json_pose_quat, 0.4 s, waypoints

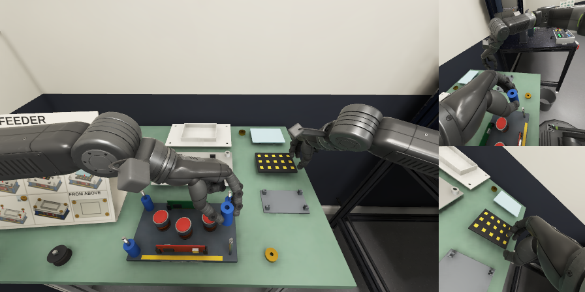R 530 -235 91, 0 4 -100, 100 0 0, 32, tips 15 23 125, 24 70 126, 6 70 125, -10 41 66, -21 39 60. L 308 -9 178, -32 -36 -88, -54 83 -14, 15, tips 16 -32 124, 24 -61 125, 6 -62 125, -10 -42 56, -22 -42 51. Base. Head 1 35. Camera 138 0 492, 75 1 -66, 1 -100 0
{"right": {"position": [0.530, -0.235, 0.091], "rotation": [0.013, -0.707, -0.707, -0.012], "gripper": 0.032, "thumb": [0.015, 0.023, 0.125], "index": [0.024, 0.070, 0.126], "middle": [0.006, 0.070, 0.125], "ring": [-0.010, 0.041, 0.066], "little": [-0.021, 0.039, 0.060]}, "left": {"position": [0.308, -0.009, 0.178], "rotation": [0.210, 0.260, -0.933, 0.134], "gripper": 0.015, "thumb": [0.016, -0.032, 0.124], "index": [0.024, -0.061, 0.125], "middle": [0.006, -0.062, 0.125], "ring": [-0.010, -0.042, 0.056], "little": [-0.022, -0.042, 0.051]}, "base": [0.000, 0.000, 0.000], "head": [0.013, 0.609]}

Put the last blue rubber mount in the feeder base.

{"right": {"position": [0.531, -0.235, 0.090], "thumb": [0.014, 0.022, 0.125], "ring": [-0.010, 0.041, 0.065]}, "left": {"position": [0.293, -0.022, 0.133], "rotation": [0.231, 0.147, -0.956, 0.107], "gripper": 0.000, "thumb": [0.017, -0.045, 0.120], "index": [0.023, -0.055, 0.123], "middle": [0.005, -0.055, 0.122], "ring": [-0.010, -0.043, 0.056], "little": [-0.021, -0.041, 0.051]}}
